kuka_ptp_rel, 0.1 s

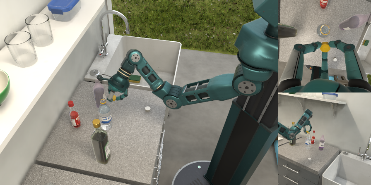R joints 56 46 92 45 -108 113, 451 -415 233, 22 -25 -94, -86 -51 -6, 24, tips 0 -19 151, 19 11 152, -18 10 151. Torso joints 723. Camera 798 384 1120, -37 -60 -71, -85 53 -1

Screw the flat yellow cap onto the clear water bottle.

PTP_REL {A1 -0.41, A2 2.65, A3 -3.71, A4 -0.47, A5 0.95, A6 -0.57}
GRIP(9.6)
